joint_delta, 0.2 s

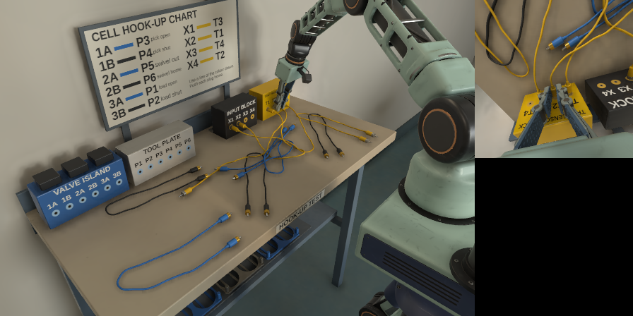R joints 30 60 1 63 12 43 -37, 676 -310 56, 31 1 -95, 0 100 1, 13. Torso joints 413. Base. Camera -90 613 620, 61 -56 -55, -69 -72 -4

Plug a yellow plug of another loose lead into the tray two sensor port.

R500503499498500501501487 B500500500
